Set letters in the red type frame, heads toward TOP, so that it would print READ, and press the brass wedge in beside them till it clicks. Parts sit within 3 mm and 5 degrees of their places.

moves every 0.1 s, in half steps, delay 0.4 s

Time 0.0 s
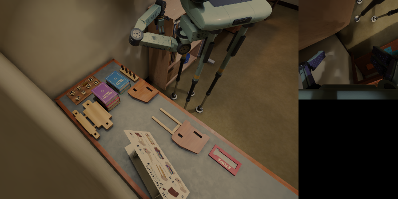C558 R518714560500600500528500404120e473669483

hold
R497490497
R490472491
R471452471500496500500e513478454
R447438450500494500500e527462416
R428432431500492500500e534472397
R420434422500490500500e546470390
R414450419498490499500e549480395
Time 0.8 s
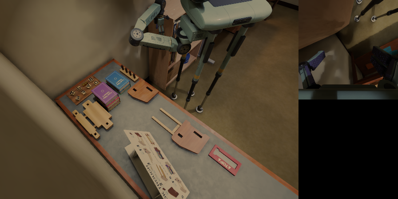C558 R517710558500600500528500404120e473668482

R413470416498490499500e556482399
R412488418498490501500e551498410
R413498416498488501500e558492418
R411502416499490502500e552500431
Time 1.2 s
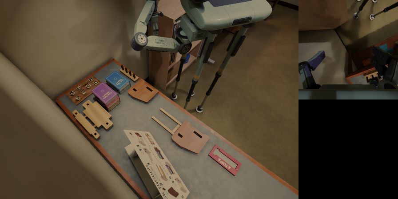C558 R501696544500600501534501406120e480662462

R412500418499490502500e542506443
R412500418499490502500e546494452
R411502418498488501500e539494463
R412502418498490501500e526506472
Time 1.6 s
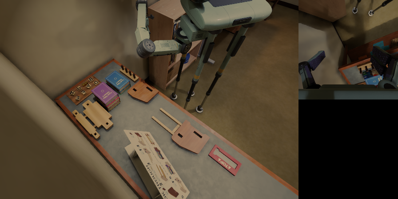C558 R483694526501600500541500409120e492660442

R414502421500490500500e524498480
R411502418499490502500e528486483
R412500418499490502500e515490492
R411500418498490501500
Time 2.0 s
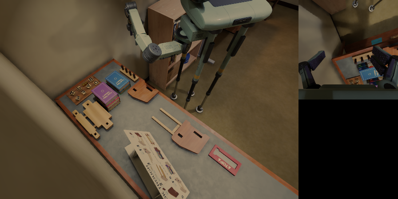C558 R465694509501600500548500412120e501660432

R411502418498488501500
R411502418499488502500
R412502420499490502500
R419502426497492503500
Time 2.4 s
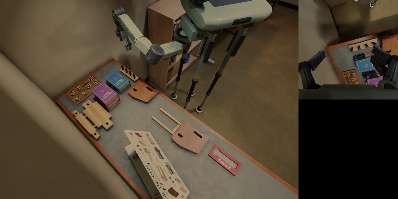C558 R447694491501600501554500416120e505659428

R429502435497492503500
R447502452497494503500
R465502470498496501500
R482502489
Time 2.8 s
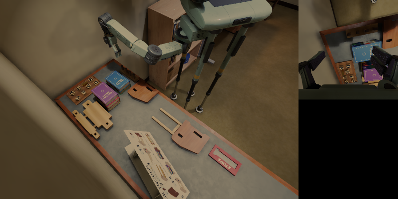C558 R428694474501600501560500420120e502661430

hold
hold
hold
hold
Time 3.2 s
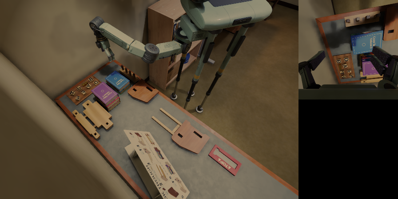C558 R419694464501600500563500422120e498662433

E509500
E530498
E562497
E596495
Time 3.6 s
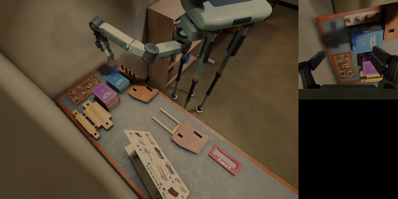C558 R418694464500600500563500422120e498662434

E624494
E642493
E648492
E641492
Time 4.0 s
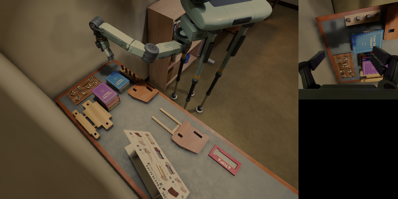C558 R418694465500600500563500422120e498662434

E624493
E595495
E559497
hold
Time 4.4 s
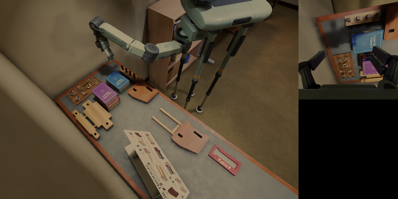C558 R418694465500600500563500422120e498662434

hold
hold
hold
hold
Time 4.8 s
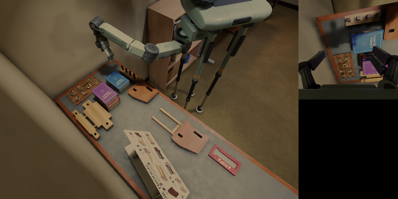C558 R418694465500600500563500422120e498662434

hold
E499500
E483501
E455504
E425506
E409507
E414507
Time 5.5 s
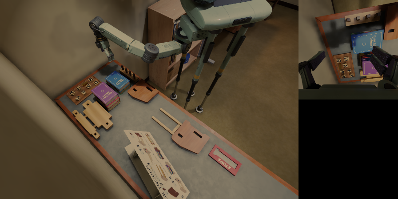C558 R418694465500600500563500422120e498662434

E441505
hold
hold
hold
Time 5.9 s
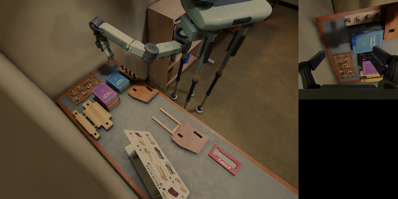C558 R418694465500600500563500422120e498662434

hold
hold
hold
hold
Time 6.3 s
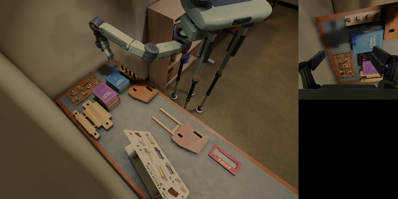C558 R418694465500600500563500422120e498662434

R500500503
R502500506 B501500502
R502500510 B502500503
R502500513500502500500 B504500504
R503500518 B505501505
R506500523500502500500 B505501507
R508500526500504500500 B506501508
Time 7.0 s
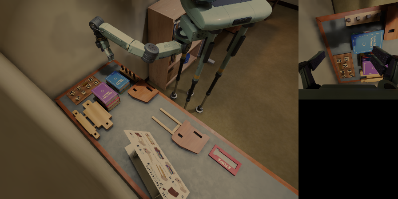C558 R419694465500600500563500422120e498662433

R508500530 B507501509
R508500533500504500500 B508501510
R509502535502504499500 B509501511
R512500540502506499500 B509501512
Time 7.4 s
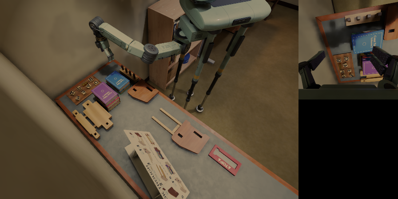C558 R418694465500600500563500423120e497662432

R512500545500506500500 B510501513
R512500546500506500500 B511501514
R514498550501506502500 B513502515
R513500553502506499500 B513502516
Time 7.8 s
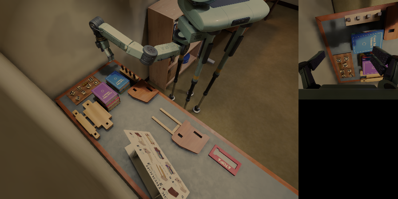C558 R418694465500600500563500423120e496661428

R516500556502506499500 B513502517
R517500559500508500500 B514502518
R517500561500508500500 B514502518
R517500563500508500500 B515502519
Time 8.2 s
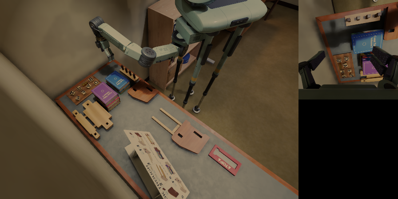C558 R418694465500600500563500422120e493661423

R517502563502508499500 B515502520
R518500569502508499500 B516502521
R518500567500508500500 B516502521
R519500571500508500500 B517502521
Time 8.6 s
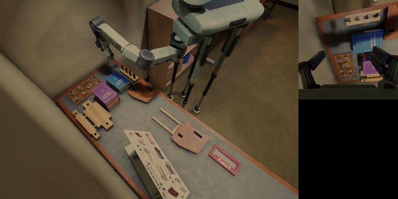C558 R418694465500600500563500422120e490660417

R520500570500508500500 B517502521
R519500572502510499500 B518502522
R521500574502510499500 B518502522
R520500574500508500500 B518502522
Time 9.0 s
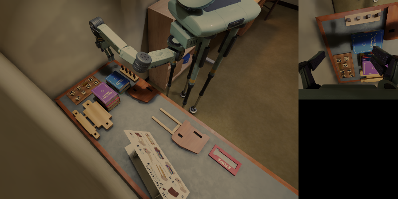C558 R418694465500600500563500422120e486659411

R520500574500508500500 B517503522
R521500573500510500500 B517503523
R522498575502510499500 B518503523
R520500571502508499500 B518502522
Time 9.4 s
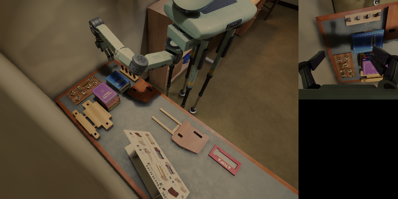C558 R418694465500600500563500422120e481658404

R519500572500508500500 B517502522
R520500573500510500500 B517502522
R520500569502510500500 B517502521
R518500570502508500500 B517502521
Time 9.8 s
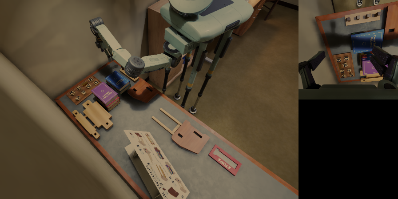C558 R418694464500600500563500422120e476656399

R519500569500508500500 B516502521
R520500567500508500500 B516502520
R518500566500508500500 B516502520
R514500560500508500500 B515502519
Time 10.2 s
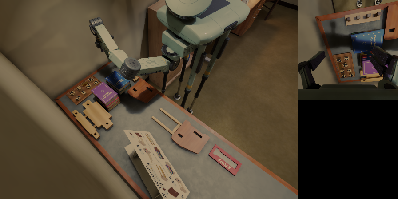C558 R418694464500600500563500422120e471655394

R515500558502508500500 B514502518
R516500558502506500500 B514502517
R515500556500506500500 B513502517
R514500551500506500500 B512502516
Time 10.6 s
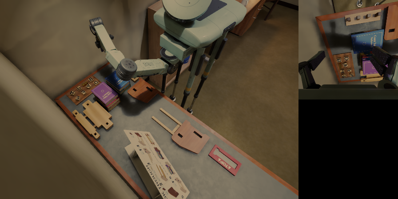C558 R418694464500600500563500423120e466653391

R515500551500506500500 B512501515
R512500547502506500500 B512501515
R510500543502506500500 B511501513
R511498539500504500500 B509502512
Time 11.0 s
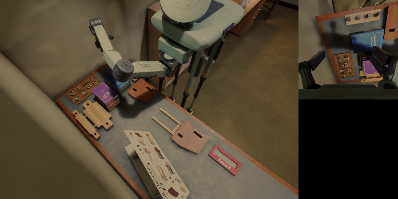C558 R418694464500600500563500423120e462652388

R510498535500504500500 B508501511
R510500532500504500500 B508501510
R507502528500504500500 B507501509
R507500526500504500500 B506501508
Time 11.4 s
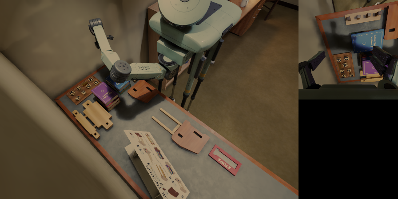C558 R417694464500600500563500423120e459651385

R505500520 B505500506
R504500518500502500500 B504500505
R502502514 B503500504
R502500508 B502501503
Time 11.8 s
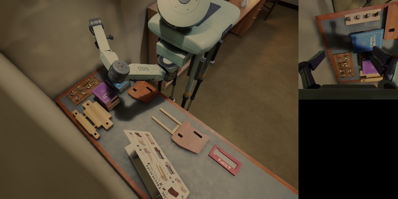C558 R418694464500600500563500423120e458650384

R502498506
hold
hold
hold
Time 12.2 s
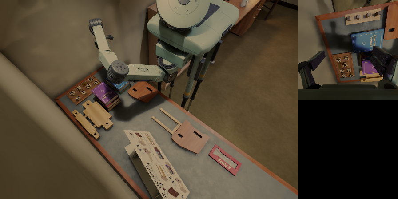C558 R418694464500600500564500423120e456650384

hold
R496504496500500500460e494510498
R488512492500498500460e488524496
R472526482500498500460e482542490
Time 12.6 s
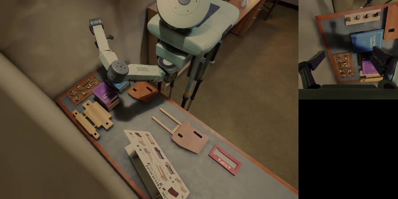C558 R418694464500600500564500423120e457649384

R458540471500496500460
R446552463500494500460
R439556459500494500460
R437556459500494500460
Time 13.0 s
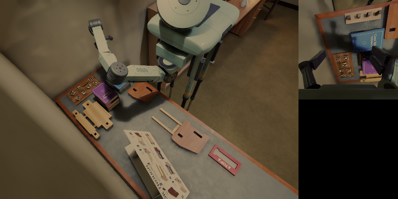C558 R416696463500600500564500423113e455652383

R439556459500494502462
R439558459500494502500
R439558459500494502500e496518496
R446558463500494500500
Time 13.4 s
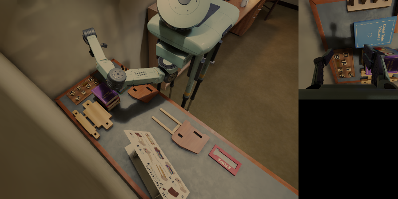C558 R404706455501600500567500426079e453660380

R454556469
R468554480500498502500
R482548488500498502500
R494538496
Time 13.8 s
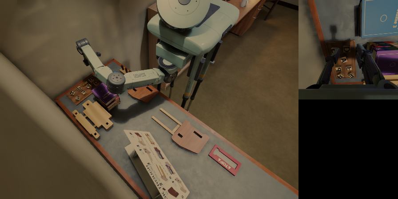C558 R392719446500600500570500429045e451666379

R498526498
R500514500
R500506500
hold
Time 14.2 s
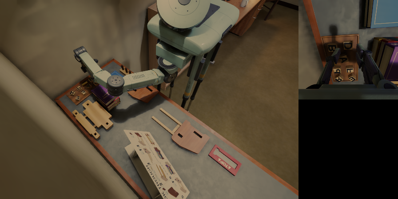C558 R386730442501600500572500430045e450672379

hold
R500518500500502500500
R500536502500504500500
R500546500
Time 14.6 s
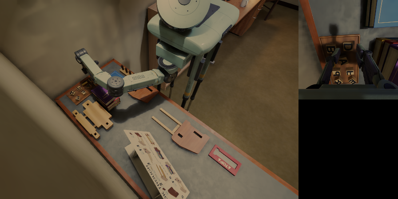C558 R386732442500600500572500430045e450674378

R500540500
R500528500
R500516500
hold
R502502500
